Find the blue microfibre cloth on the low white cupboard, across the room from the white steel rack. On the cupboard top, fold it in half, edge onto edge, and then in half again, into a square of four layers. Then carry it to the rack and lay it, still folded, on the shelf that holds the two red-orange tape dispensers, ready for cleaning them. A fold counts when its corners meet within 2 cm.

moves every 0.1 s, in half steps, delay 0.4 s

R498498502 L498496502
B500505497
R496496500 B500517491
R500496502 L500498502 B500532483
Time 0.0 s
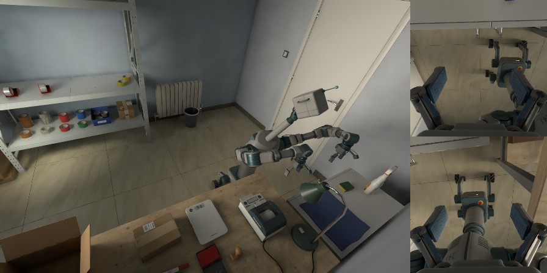C539 R680740462499600500408499460096e602703457 L775734496500600500409500460096e785715568

B501545476
B501554472
B501554472
B501549474
B500537480
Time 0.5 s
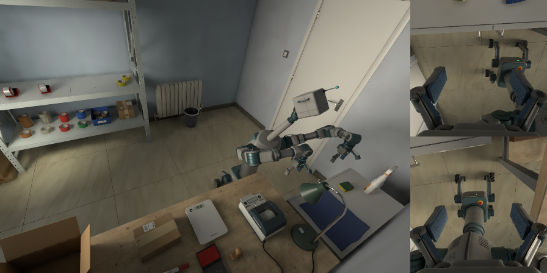C539 R683740463500600501407500463096e606703461 L779733495501600501407501463096e792716567

B500522487
B502508495
B510504500
B522509501
B535516500
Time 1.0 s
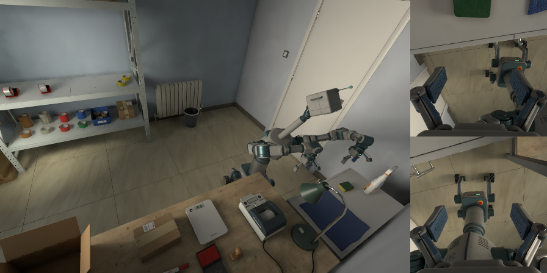C539 R701740471498600500404498472096e621703475 L800735493499600500404499472096e816716562

B544523500
B549526501
B551525500
B548521500
B541517500
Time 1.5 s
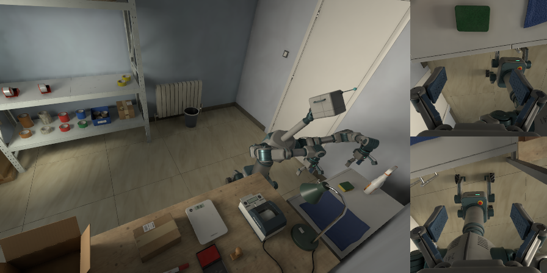C539 R705740460500600500404500473096e626703468 L803733482501600500404501472096e823715553

B530512500
B516506500
hold
hold
hold
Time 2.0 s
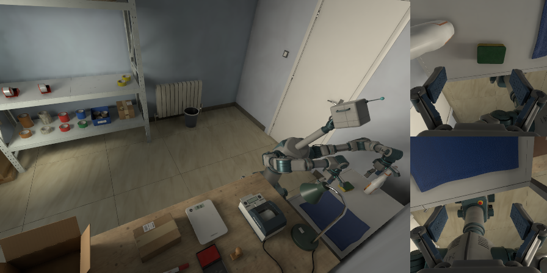C539 R727740440498600500404499472096e647703447 L825734462499600500404499472096e843716533

hold
hold
hold
hold
hold
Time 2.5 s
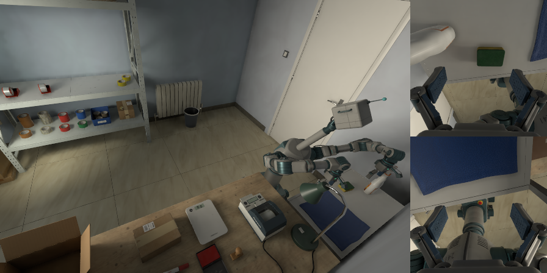C539 R726740438499600500404499472096e648703444 L825733460500600500404500472096e845715529

hold
R502510464496498498460 L468506472498494498460e494502464
R508524425494494496460 L439514441494490496460
R507532409494492496460 L426520426494488496460
R507530411492494496460e515528479 L426518428494488498460
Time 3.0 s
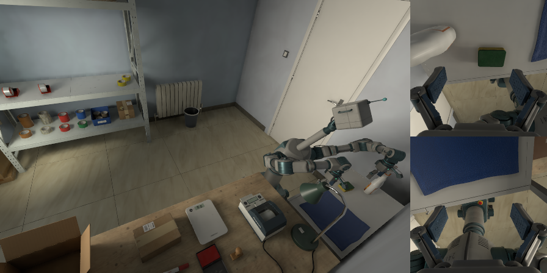C539 R727740438499600500404499472096e650703444 L826734460500600500404500472096e845715530

R509526415490494495469e517524481 L428516432492488498461
R511528413488494495500e521528479 L432520432492488498500
R511530409488494495500e523530479 L442526427492488498500
R511532405490492497500e527534478 L451532421492488496500
R511530405490492495500e531534478 L463536418490492497500
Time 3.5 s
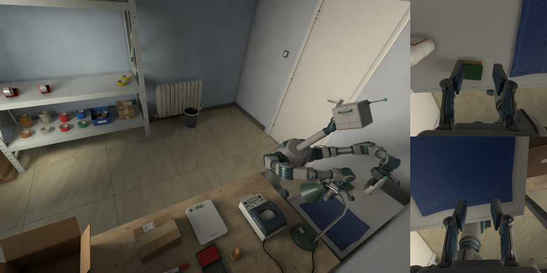C539 R730747418502600495405500468034e652709439 L809739444502600496407501463040e840713517

R511530407490492495500e535534480 L477542417488496497500
R513530407488494495500 L491548416488498495500
R511530409488494495500 L501550416488500495500
R509528415490494497500 L509550421488500495500
R509526421490494497500 L514548425488500495500e475526455
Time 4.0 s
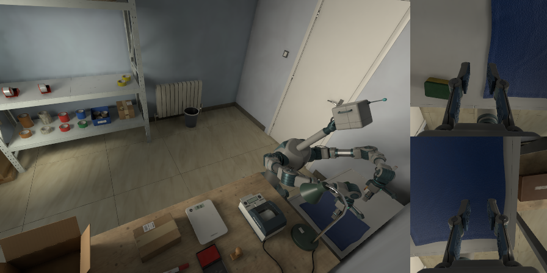C539 R733756393506599487408501461027e657716434 L796748423506599490411501454028e829710500

R510522429490494497500 L514544433488500495500
R507518440492494496500 L511536443490500497500
R502510466494498496500 L506520468
R499502490496500498500 L501504490496500498500
hold
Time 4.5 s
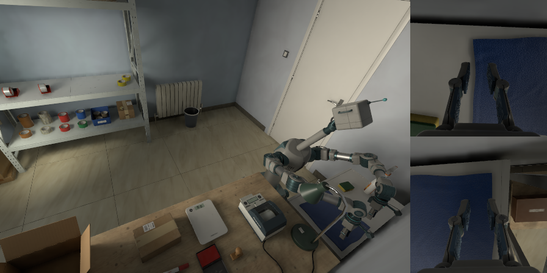C539 R736765369510597480410500456027e668725430 L798763400511598481411501454028e823716487

hold
hold
L500498502
R502510498 L502510498
R507534490 L506532492500498500500
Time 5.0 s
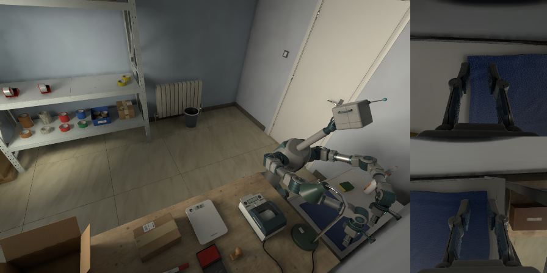C539 R737767362512597477411500454027e673728430 L799767394512597477411500454028e820719483

R511550485500498500500 L507550490
R507550490 L506548492
R502536496 L502536498
R498526502 L500526502
R498516504 L498516502
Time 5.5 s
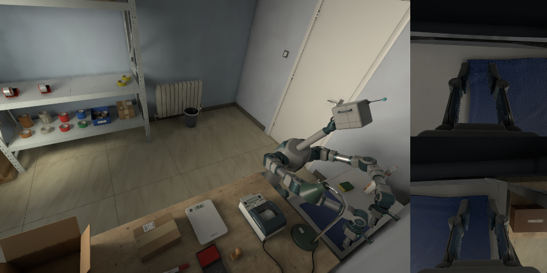C539 R739772360512597478411500454027e675730429 L800772393512597478412500453028e821721482

R498508502 L498508502
L500508502
R498506502
hold
hold
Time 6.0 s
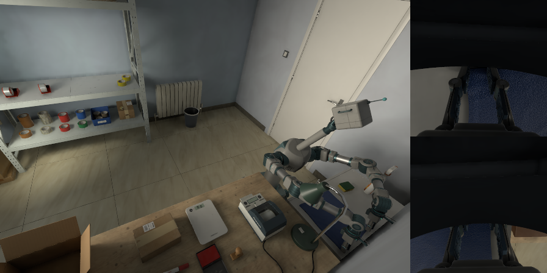C539 R740780359512597477412500453027e676735428 L801780392512597477412500453028e822725480

R502504504500500500490 L496504500500500500490
R506502506500500500490 L492502496500500500490
R508500508500500500490 L490502497502500500490
R506500508500500500490 L490502497502500500491
R504502506500500500491 L492502498500500500492
R502502504500500500492 L496500500500500500495
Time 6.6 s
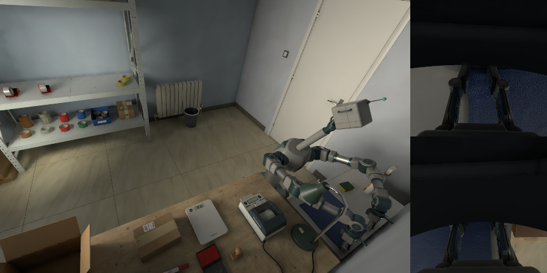C539 R740780359512596477412500453027e676736428 L801780392512596477412500453027e822725480

L500500502
R498500502500500500495
hold
hold
R491478517 L493478514500500500490
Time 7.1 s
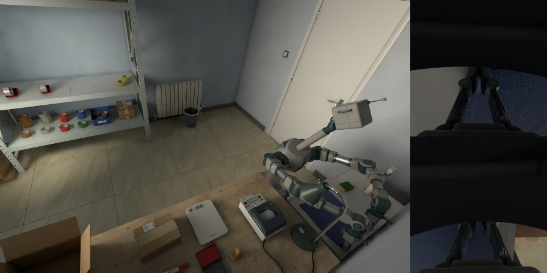C539 R742780360512596477411500453007e677735428 L799780391512597477412500453004e820726479

R484452531 L486452529e497472512
R476428543 L476430543e499464520
R473422554 L473422556e501464524
R468430564e453456513 L470430566
R464442572 L464442572
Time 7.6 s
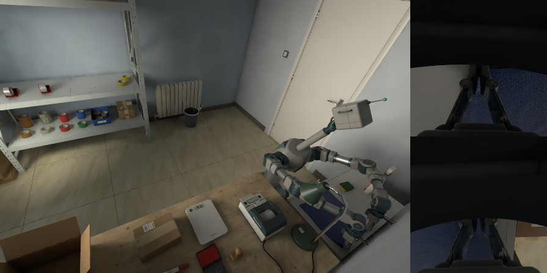C539 R741779361512597477411500453003e675734428 L799779391512597477412500453003e821725480

R458454579 L459454581
R457472585 L457472585
R457492585 L457494585e517500521
R457510585 L457512587e523514517
R457528583e439506512 L459528585502500500500e521514513
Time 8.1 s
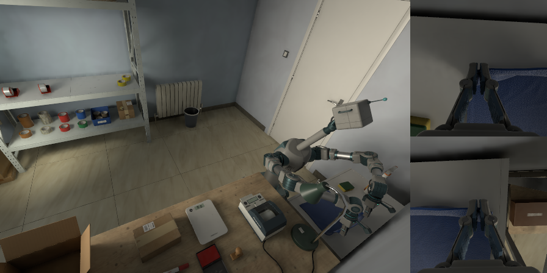C539 R734761375512596476411500454003e660721431 L791761406512596476411499453003e824713491

R459538581e445508511 L461536582e520522505
R462538576e452512509 L462540576e518528497
R466540568e460516506 L466542568
R471540560e466514506 L469538560
R475536552 L473534554
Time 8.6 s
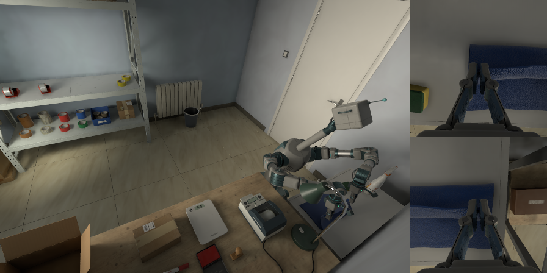C539 R722761398513596476411500454003e639719436 L780761430512596476411500453003e830712500

R478530543 L479530545
R484524535 L484524533
R491512521 L491512519
R496502506 L498502508
hold
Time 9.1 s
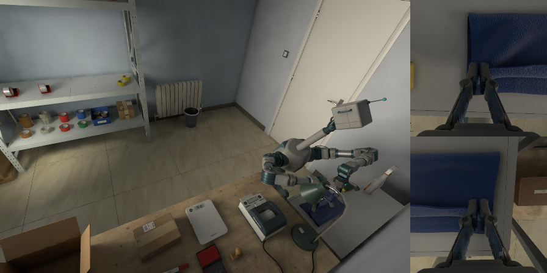C539 R713772416513596476411500454003e627722439 L771772448512596477411500453003e833715501

R500498502 L500498502
hold
hold
R500496502 L500496502
R500494504
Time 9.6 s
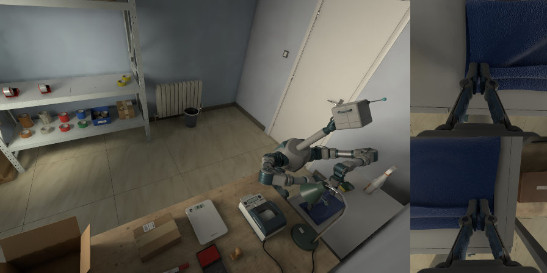C539 R711776420513597477411500454003e624723439 L769775452512597477411500454003e834715501

L500496504
hold
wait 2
L496498506
L495496512
R500496504 L497496510500500498500
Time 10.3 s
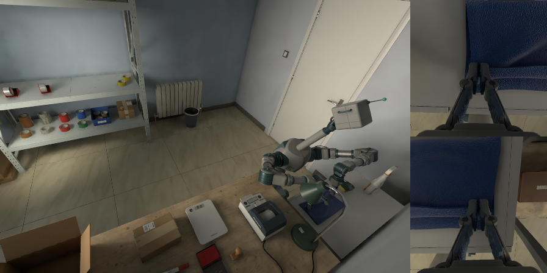C539 R711775420513597477411500454003e624723439 L769775452512597477411500454003e834715501

hold
R500498502
hold
R498498502500500500527 L500498504500500500527
R494498502 L502500508
R490500503 L505500512
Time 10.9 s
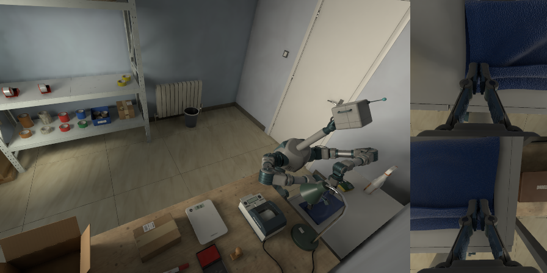C539 R711775421513597477411500454003e624723439 L768775454512597477412500453003e833715501

R484502507 L505502518
R479502513 L501502524
R476498527 L490498535
R476494537 L482490541e500500498
R484482531 L484468535e500500498
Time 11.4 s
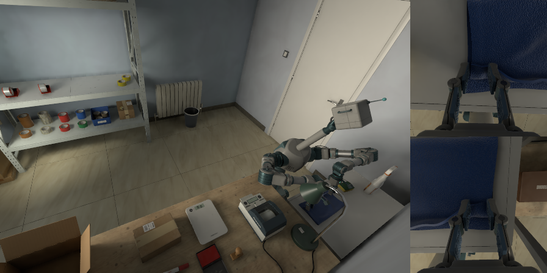C539 R710776421513597477412500453030e623723440 L769776455512597477412500453031e834715501

R491468517 L494446526e500494508
R495458510 L510430527502500502500e513502519
R496456508 L526426539506500504500e528514530
R500460504504500504500 L545432545508500504500
R502468496508498506500 L557438549510500503500
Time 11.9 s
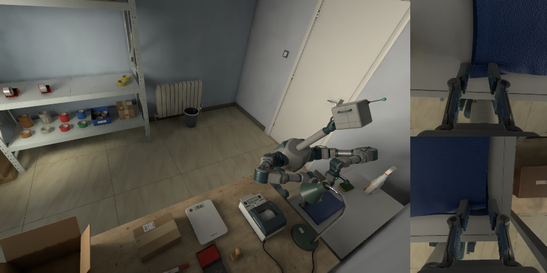C539 R704775427513596477411501454030e618724443 L766773463512597477412500453030e834714503

R503476486510498507500 L561440551512500505500
R503482482514500507500 L559440553510500505500
R505486480514502507500e529492488 L557442551510500503500
R505488480512500507500 L555444547510498503500
R505490482510500507500 L548450541510498503500e512510539
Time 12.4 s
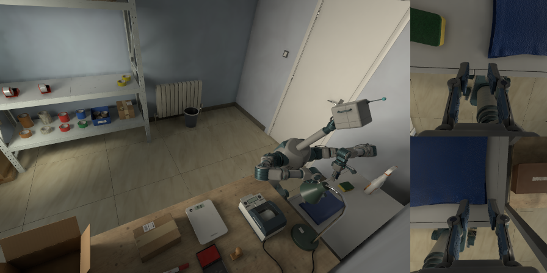C539 R704765428511597480412500453030e618720444 L775755473509598482411500454030e842716515

R503492484510500505500 L540458536508500502500
R499494490 L523474523
L507488510
hold
L498496500502500500500
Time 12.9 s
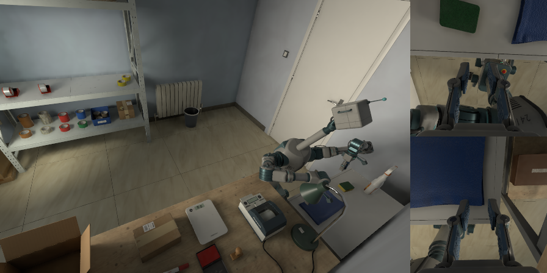C539 R705761422504600493412500453030e625718441 L790740486504599490412499453030e848721530

hold
hold
L498498502
hold
R496496500
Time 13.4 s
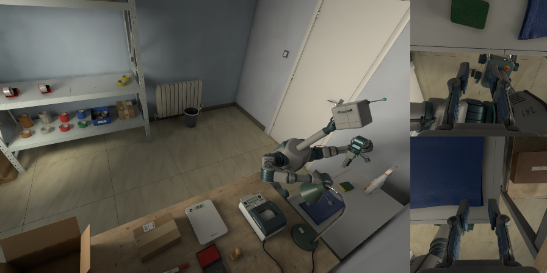C539 R705761420503600495412500453030e626719441 L793737489504600492412500453030e849722532

hold
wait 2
R518524491
R533548482
R537554478
R531546482500498500500e531514480
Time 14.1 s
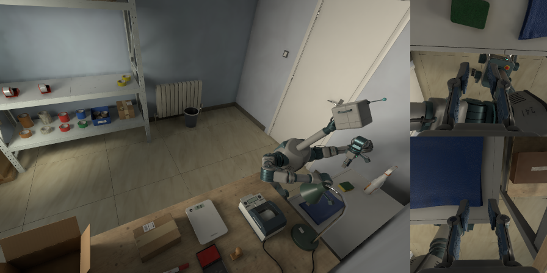C539 R705761420503600495412500453030e626719441 L793737489504600493412500453030e849722532

R520540491
R510536495
R502532498
R498524500
R498510502
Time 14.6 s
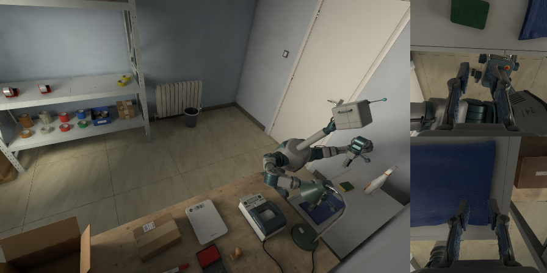C539 R712772416502600496412500453030e633722436 L793737488504600493412500453030e849722532

R498502502
hold
hold
R502500504500500500490
R506500506500500500490
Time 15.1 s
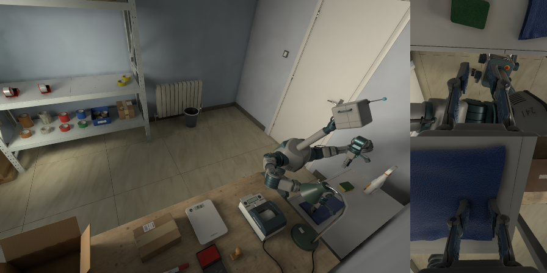C539 R714779415502600495412500452030e634725434 L793737489504600492412500453030e849721532

R510500507500500500490
R508500508500500500490
R504502506500500498490
R502502504502500498494
R500500502502500500494
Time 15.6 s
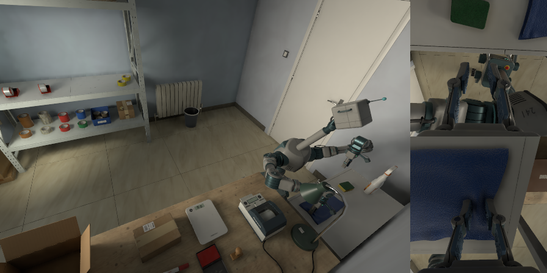C539 R715780416502600495412500452020e635725434 L793737489504600493412500453030e849722532

hold
hold
hold
hold
R508476508
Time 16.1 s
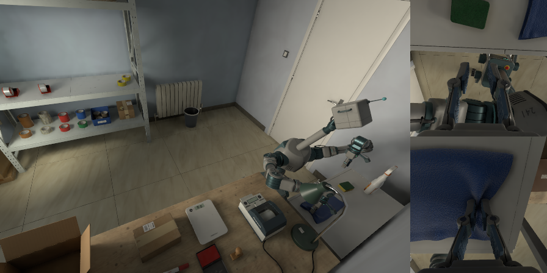C539 R716780416502600496412500452007e636725434 L793737489504600492412500453030e849722532

R523448515e526474504
R535426522e539462508
R546420529e551458509
R556428535
R566440538
R575460542
R581480545e581482507
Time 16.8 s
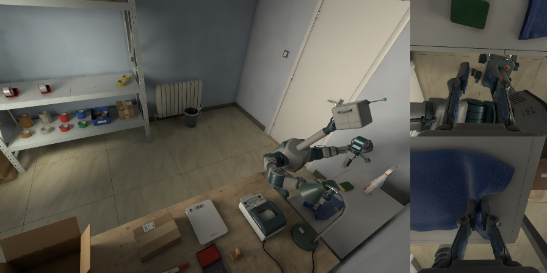C539 R721770419502600496412500452007e641719435 L793737489504600493412500453030e849722532

R581506545e580492505
R579528544e576502504
R573540542
R566544538
R560542533
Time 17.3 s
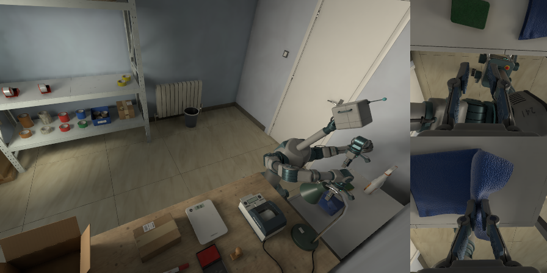C539 R741757429502600496412500452007e660710438 L793737489504600493412500453030e849722532

R550538529
R539534524
R529526518
R517514511
hold
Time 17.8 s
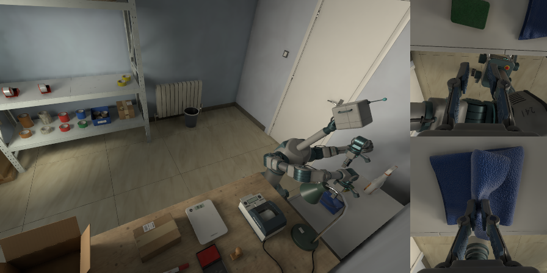C539 R761767440502600495412499452007e679712439 L793737489504600493412500453030e849721532

hold
hold
hold
R502498504500500500527
R506498508
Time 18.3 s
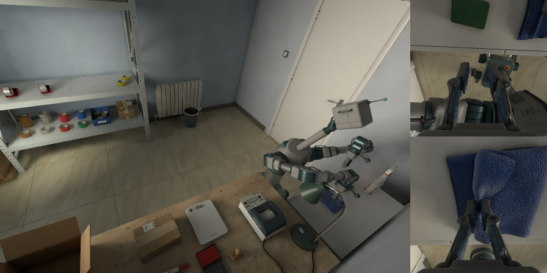C539 R768774444502600495412500452007e687715440 L793737489504600492412500453030e849721532

R517496511
R525496515
R531496520e537502516
R533490520e539502518
R521470515e523494517
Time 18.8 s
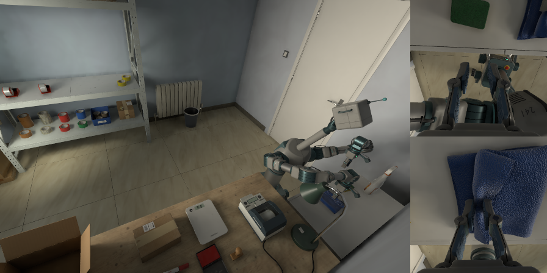C539 R769774445502600495412500452019e687715440 L793737489504600493412500453030e849721532

R500450508
R474442507
R453446513
R437462518
R429478520
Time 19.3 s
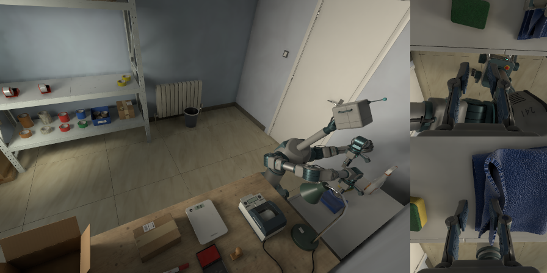C539 R777771449502600495412500452034e695714444 L793737489504600493412500453030e849721532

R431486518e443486491
R441486515
R465492510
hold
R498498502
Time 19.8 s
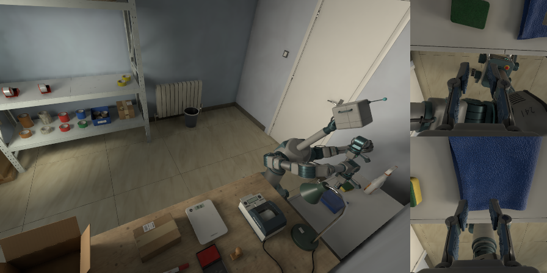C539 R765760452503600495412500452034e683708443 L793737489504600492412500453030e848721531

hold
R500500500500502500516
R507514486500516500500
R516528469500530500500
R522536463500536500500
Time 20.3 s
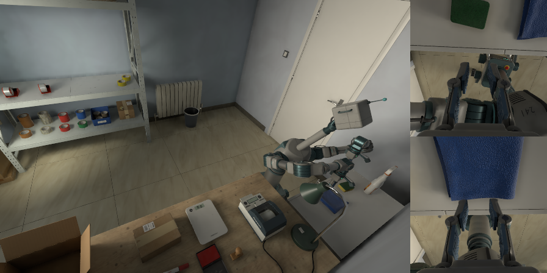C539 R757759454503600495412500452034e676706443 L793737489504600492412500453030e849721532

R522538463500536498500
R516542471500530498500
R511544477500522498500e520518493
R505542488498512500500
R502536498
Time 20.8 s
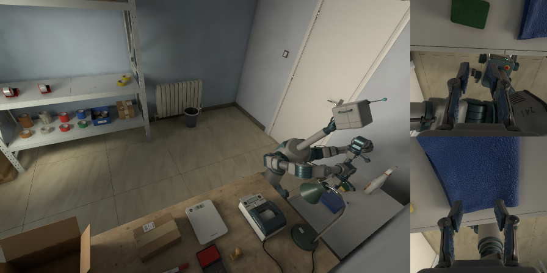C539 R760764448501600495405499470050e680708442 L793737489504600493412500453030e849722532

R498520502500500498500
hold
R496498500
hold
hold
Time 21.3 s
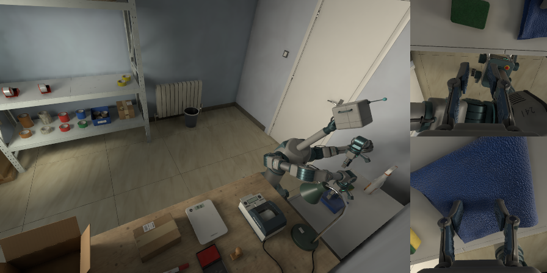C539 R764777443500600495401499487050e684712441 L793737489504600492412500453030e849721532

hold
R487498521500502500500
R478498539500506500500
R473498550500506500500
R471498556500506500500e488482509
R471498554500506500500e489480511
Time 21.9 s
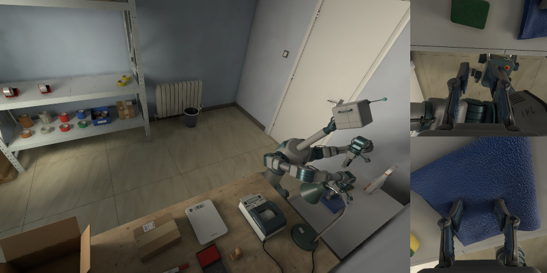C539 R764777443501600495401500487050e683713440 L793737489504600492412500453030e849721532

R473498550500506500500
R476498543502506500500
R482492533502504500500
R489466519
R494442504500502500500
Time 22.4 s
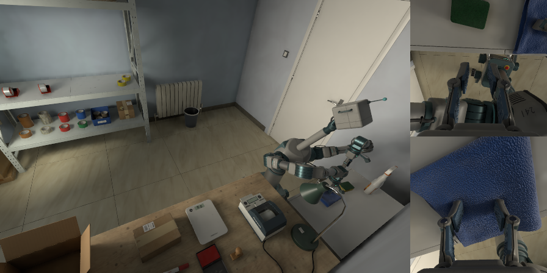C539 R757777456501600494400500492050e679708442 L793737489504600492412500453030e849721532

R495446490496510492500e484490505
R495464482489520483500e472500494
R495480476487524479500e469504492
R495488474487524479500e471506492
R495492474485524479500e473510488
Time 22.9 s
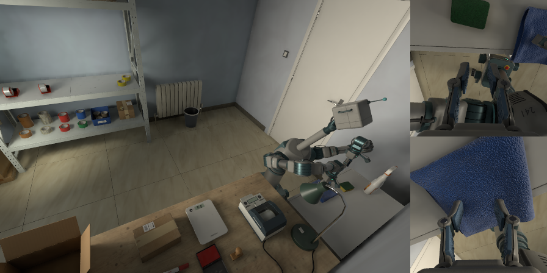C539 R753773463501600495400501495050e676704445 L793737489504600493412500453030e849721532

R495492474485526477500e475506491
R495492474485526477500e477508491
R495492474485524479500e479512489
R495492474487524479500e484508493
R495490474487526477500e483510491
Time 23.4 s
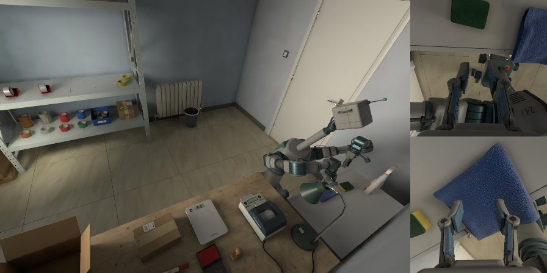C539 R752766456516597481403520516050e667704443 L793737489504600493412500453030e849721532

R495490474485524477500e489516489
R495492474485524479500e492510492
R492490472485526479500
R493490474485526479500
R493490476485524479500
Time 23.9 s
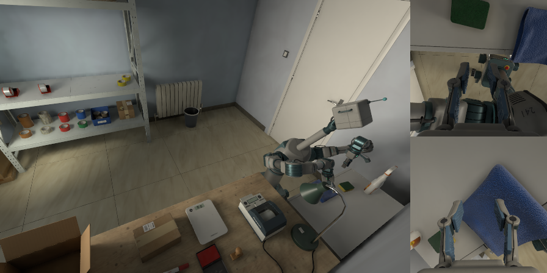C539 R752764448530588462416543534050e661705441 L793737489504600492412500453030e849721532

R495490474485524477500e506512492
R493492474485524477500e509526481
R493492474485526479500
R493490474485526479500
R493488474485524477500
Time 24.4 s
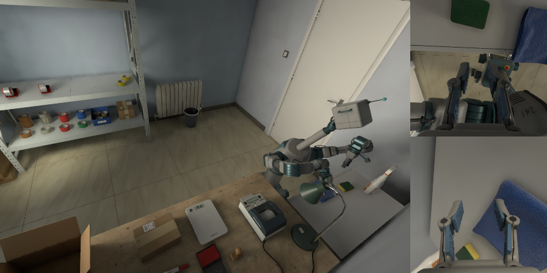C539 R750762441535574443437564544050e659705442 L793737489504600492412500453030e849721532

R493490474485524477500
R493492474485526479500
R493492476485526479500
R493490478487524479500
R493492486491514486500
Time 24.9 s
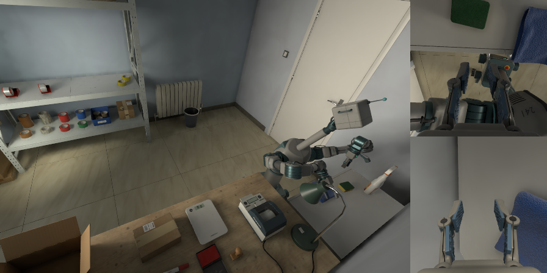C539 R749761433534557425463581546050e662707440 L793737489504600492412500453030e849721532

hold
hold
hold
B497500501
B489497505
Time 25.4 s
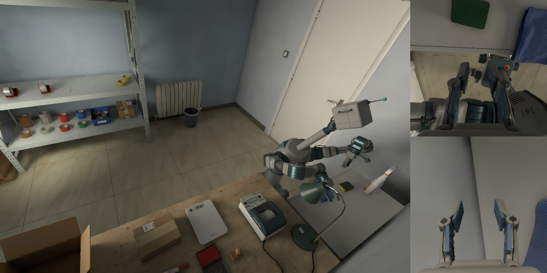C539 R748759427526542413488591541050e667708440 L793737489504600493412500453030e849721532

B477494511
B464490516
B455487519
R494496504 B447485523
B442484526
